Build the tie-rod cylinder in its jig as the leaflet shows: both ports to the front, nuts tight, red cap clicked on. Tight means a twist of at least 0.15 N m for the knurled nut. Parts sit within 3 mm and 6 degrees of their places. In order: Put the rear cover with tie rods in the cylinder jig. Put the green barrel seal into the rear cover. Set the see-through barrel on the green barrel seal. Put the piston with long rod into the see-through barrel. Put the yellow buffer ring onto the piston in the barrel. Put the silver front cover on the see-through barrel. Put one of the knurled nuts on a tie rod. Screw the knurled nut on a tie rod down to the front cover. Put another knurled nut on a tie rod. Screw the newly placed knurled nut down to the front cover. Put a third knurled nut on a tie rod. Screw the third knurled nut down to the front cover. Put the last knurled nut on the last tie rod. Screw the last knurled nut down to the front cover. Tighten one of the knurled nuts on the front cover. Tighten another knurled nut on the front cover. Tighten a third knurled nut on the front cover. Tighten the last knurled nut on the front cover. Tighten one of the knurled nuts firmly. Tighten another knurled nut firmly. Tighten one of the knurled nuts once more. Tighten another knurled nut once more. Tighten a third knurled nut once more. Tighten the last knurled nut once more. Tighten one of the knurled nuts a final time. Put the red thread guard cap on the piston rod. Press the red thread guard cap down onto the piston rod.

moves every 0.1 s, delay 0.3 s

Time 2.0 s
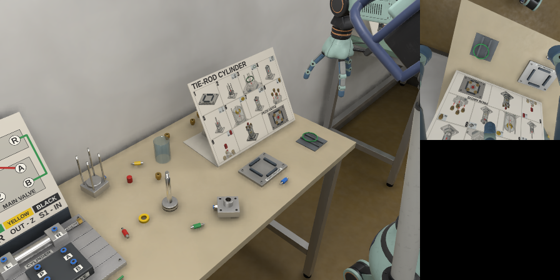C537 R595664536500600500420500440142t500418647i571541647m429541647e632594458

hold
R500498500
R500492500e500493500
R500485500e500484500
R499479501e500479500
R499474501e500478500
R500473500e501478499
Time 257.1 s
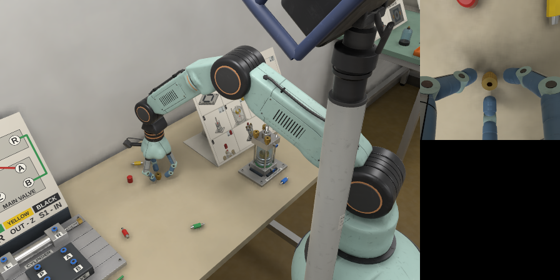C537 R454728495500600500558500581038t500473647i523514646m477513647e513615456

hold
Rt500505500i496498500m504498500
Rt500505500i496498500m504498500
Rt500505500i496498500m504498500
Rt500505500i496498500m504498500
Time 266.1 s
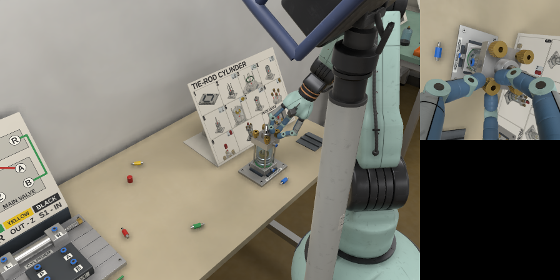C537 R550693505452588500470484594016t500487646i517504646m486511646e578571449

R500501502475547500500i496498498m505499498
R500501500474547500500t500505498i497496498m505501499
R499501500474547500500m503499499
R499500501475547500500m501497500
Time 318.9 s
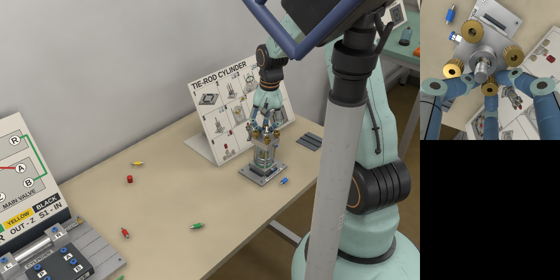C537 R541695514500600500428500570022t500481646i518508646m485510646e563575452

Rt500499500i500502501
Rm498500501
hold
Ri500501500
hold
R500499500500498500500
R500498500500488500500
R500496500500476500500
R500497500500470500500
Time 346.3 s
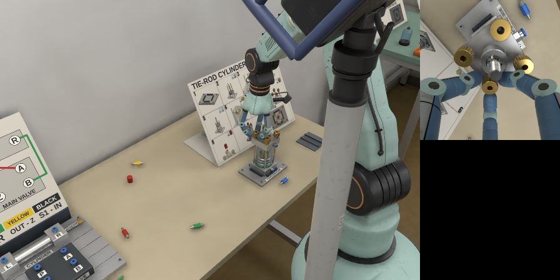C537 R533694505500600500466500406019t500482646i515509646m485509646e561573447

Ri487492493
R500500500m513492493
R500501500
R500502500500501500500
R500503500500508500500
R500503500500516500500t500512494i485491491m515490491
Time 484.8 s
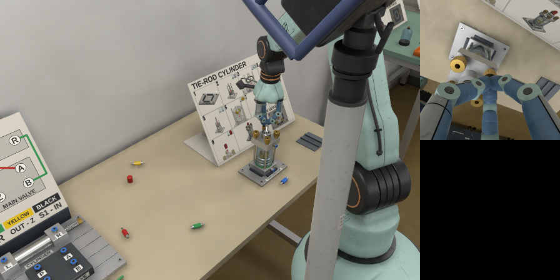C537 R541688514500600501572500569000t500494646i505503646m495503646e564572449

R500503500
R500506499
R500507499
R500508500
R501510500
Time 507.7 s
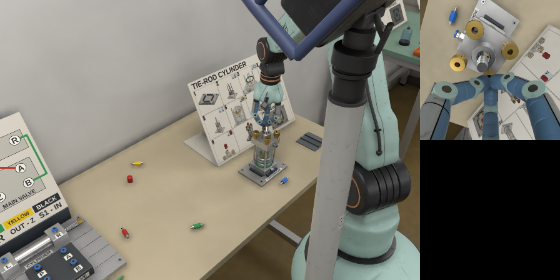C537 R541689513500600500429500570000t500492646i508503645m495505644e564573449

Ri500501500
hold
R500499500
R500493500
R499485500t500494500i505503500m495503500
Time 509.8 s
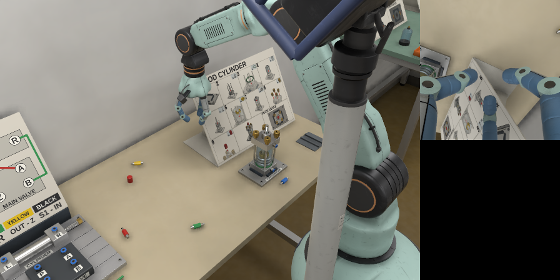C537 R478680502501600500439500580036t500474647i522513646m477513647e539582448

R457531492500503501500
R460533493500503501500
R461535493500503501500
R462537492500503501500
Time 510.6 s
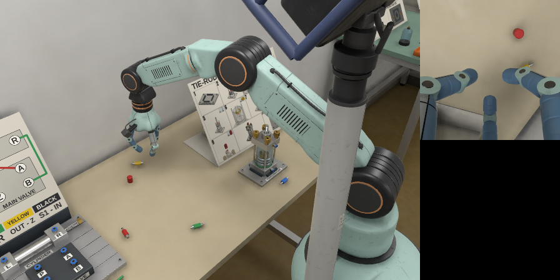C537 R444705495501600500447501585036t500474647i522513646m477513647e512612452

R480520497
R488513498500501501500
R494507499
hold
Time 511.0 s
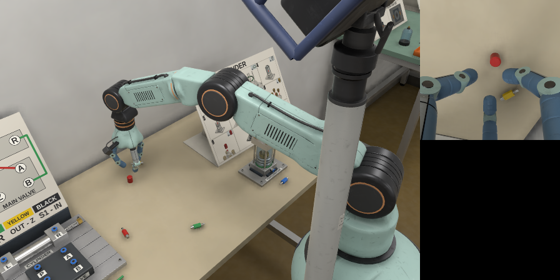C537 R432717493501600500449500586036t500474647i522513646m477513647e504630452

hold
hold
R500506499
R499513498
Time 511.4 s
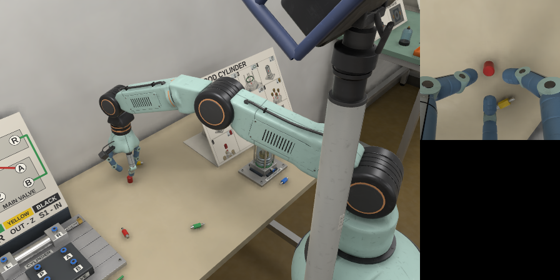C537 R430719493500600500450500586036t500474647i522513646m477513647e503633452

R499518498
R500519499
R500516500
R500512500
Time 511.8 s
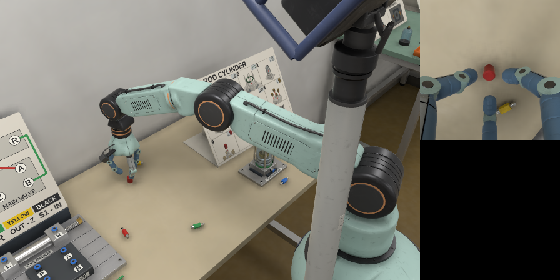C537 R430724492500600500450500586036t500474647i522513646m477513647e502635452

hold
R500501500
R500500500t500505500i496498500m505497500
hold
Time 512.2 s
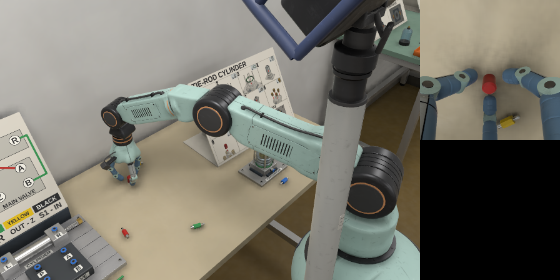C537 R430729492500600500450500586036t500474647i522513646m477513647e502638452

Rt500505500i496498500m505497500
Rt500505500i496498500m505497500
Rt500505500i496498500m505497500
Rt500505500i496498500m505497500
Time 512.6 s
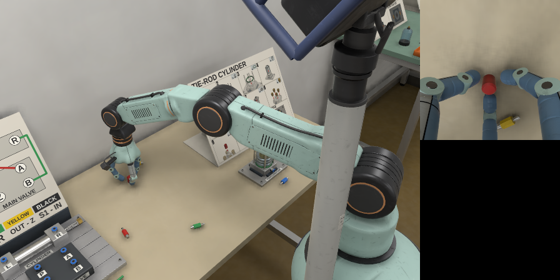C537 R430729492500600500450500586027t500479647i519511646m482510647e502638452

Rt500505500i496497500m505497500
Rt500505500i496497500m506497499
Rt500501500i499499500m502499499
Rt500504497i495497497m506497496
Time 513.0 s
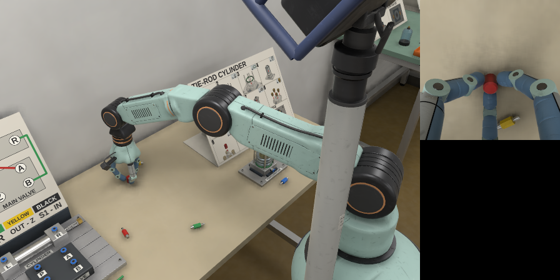C537 R430729492500600500450500586016t500485647i515509647m487507647e502638452

Rt500507496i491495495m510494494
Rt500509495i488494493m512493493
Ri489494494
R500499500m511494494
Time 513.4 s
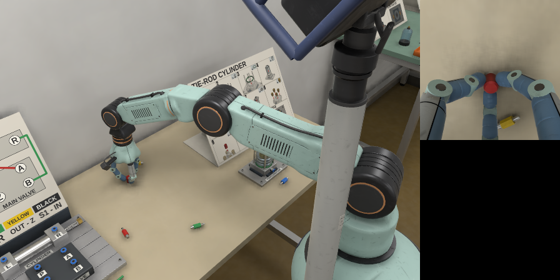C537 R430729492500600500450500586013t500486646i514508647m488507647e502638452

R501492501
R504483502
R512474504
R522469507
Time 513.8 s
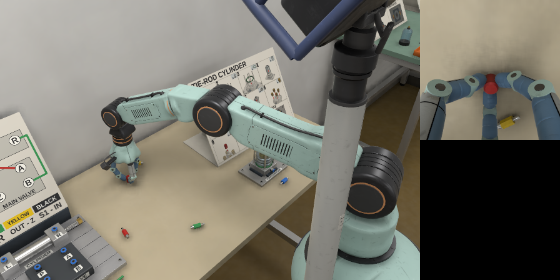C537 R430728492500600500450500586012t500486646i513508646m488507646e502637452

R531465510
R536464511
R539464511
R540463511
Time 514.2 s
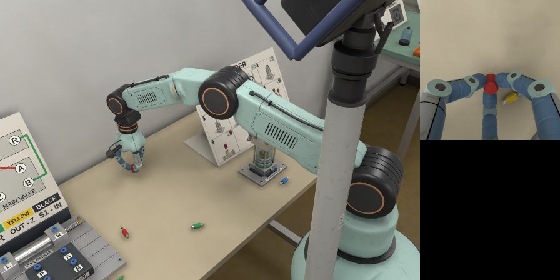C537 R439715495499600500450499586012t500486646i513508646m488507646e508621453

R539464509
R540465509
R542468509
R545470509
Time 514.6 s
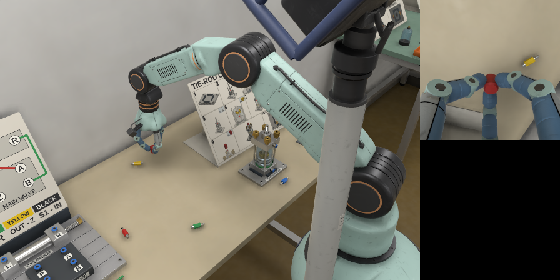C537 R458697500499600500450499586012t500486646i513508646m488507646e521601453

R547474508
R549478508
R551483507
R553487507
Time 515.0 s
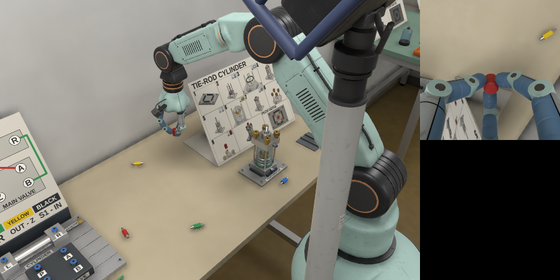C537 R477685504499600500450499586012t500486646i513508646m488507646e534587451

R553492505
R553496504
R554498503
R554500501
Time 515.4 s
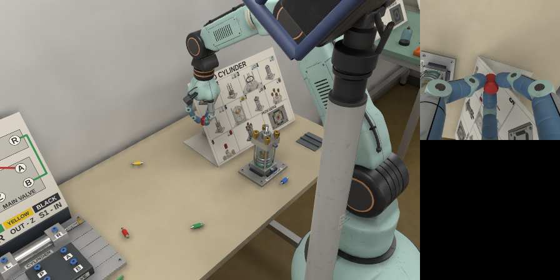C537 R498680506499600500450499586012t500486646i513508646m488507646e548577447

R554500499
R553500498
R547500497
R541500497
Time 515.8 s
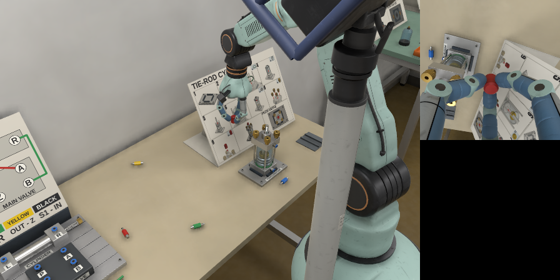C537 R524680506499600500450499586012t500486646i513508646m488507646e559571443

R530500498
R519500499
R509501499
R503500500
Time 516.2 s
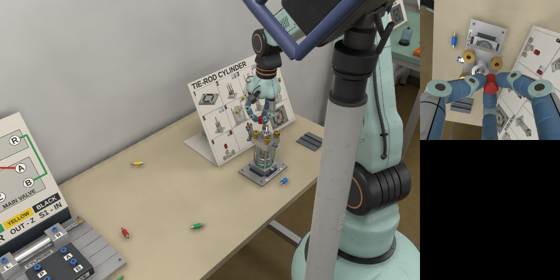C537 R540680505499600500450500586012t500486646i513508646m488507646e567568439

hold
hold
R499503500
R499506501
R499508501
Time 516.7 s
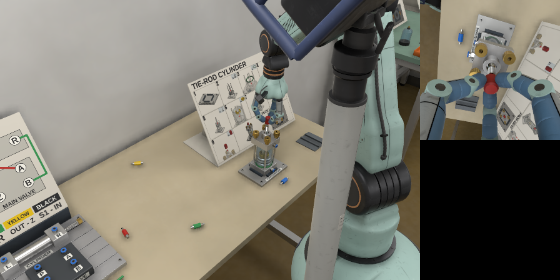C537 R542680505500600500450500586012t500486646i513508646m488507646e567567439

R500507500
R500507500
R500506500
R500504500
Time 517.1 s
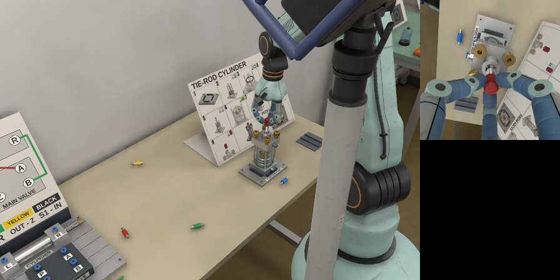C537 R541683505500600500450500586012t500486646i513508646m488507646e567568440

hold
hold
Rt500507497i490493494
Rt500509496i488492493m513493493
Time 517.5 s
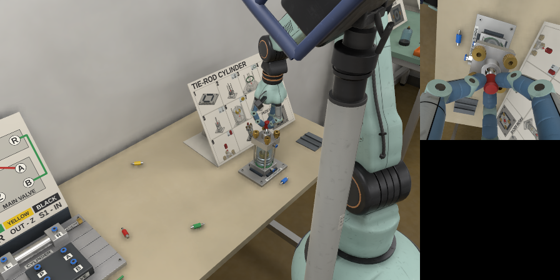C537 R541685505500600500450500586012t500486646i513508646m488507646e566569441

R500503500t500513493i483489489m518490489
R500506500t500514493m519490488
R499507500i482490489
R499507500
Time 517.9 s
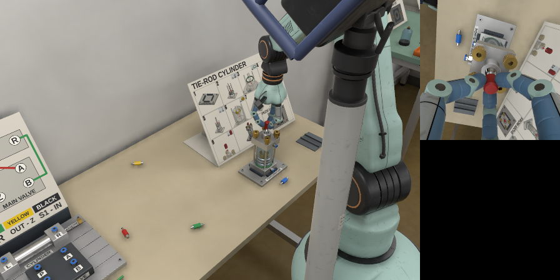C537 R541685505500600500450500586012t500486646i514507646m488506646e566569442

R500507500
R500508500
R500510500
R500511500
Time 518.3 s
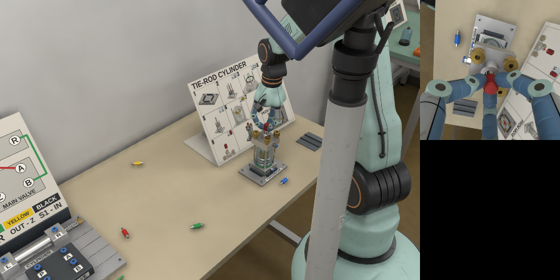C537 R541687505500600500450500586011t500487646i513507646m489506646e566569443

hold
hold
hold
R500503500t500513493i484492491m516490490
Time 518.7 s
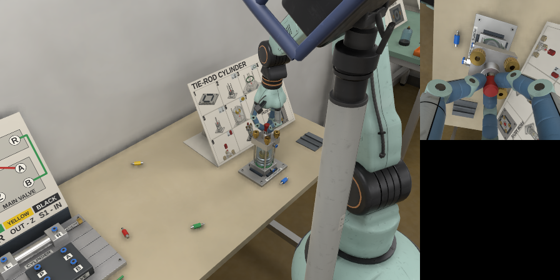C537 R541689505500600500450500586011t500487646i513507645m489507646e565570444

R500500500
R500497500t500511494i486492492m515491491
R500495500i486493493m514491492
Rt500511495
Rm514492492
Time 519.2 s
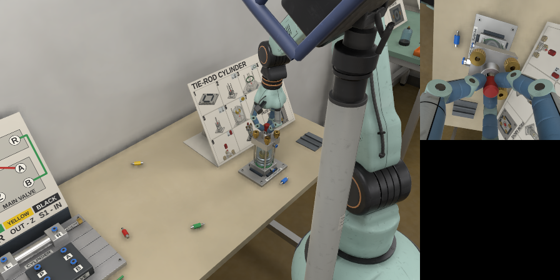C537 R541688505500600500450500586011t500486646i514507645m489507646e566570443

Ri487493493
hold
Rt500513494i484491491m517490490
R500501500t500519489i476487484m524486483
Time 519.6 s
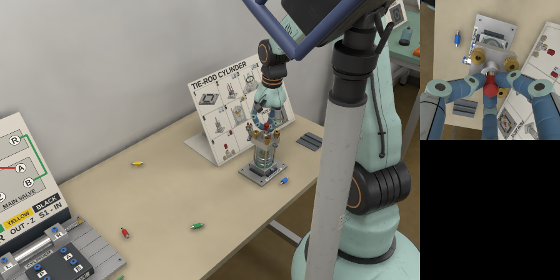C537 R541687505500600500450500586012t500486646i514507646m489507646e566569443

R500503500t500520488i475486483m525485481
R500503500
R500503500t500515492i481489488m520489487
Rt500505498i493496497m507496497
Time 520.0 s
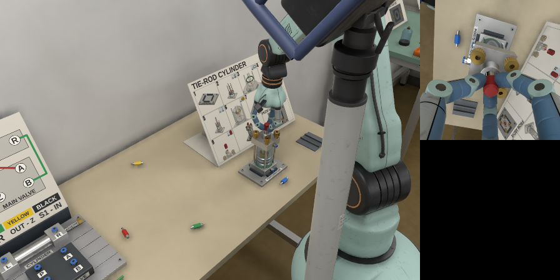C537 R541688505500600500450500586011t500487646i513507646m489506646e565570443

Rt500499500i501501500m499500500
Rt500497500i503502500m497502500
Rt500495500i504503500m496503500
Rt500490500i509506500m489506500
